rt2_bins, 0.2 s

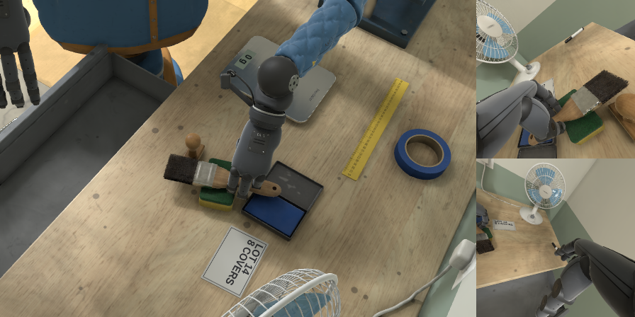R 515 -198 441, 0 0 -100, 100 0 0, 96, tips 17 -13 122, 29 106 124, 6 107 125, -18 107 121. L 634 141 201, -2 -4 -100, -90 44 0, 18, tips 17 -28 123, 25 -63 124, 6 -61 125, -14 -43 56. Camera 1189 -87 1168, -52 20 -83, 23 97 9

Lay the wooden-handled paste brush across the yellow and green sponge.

0 128 128 128 128 128 128 0 128 128 128 128 128 128 128 128 128 128 128 128 128 128 127 128 128 128 246 128 128 128 128 128 128 128 128 128 128 128 128
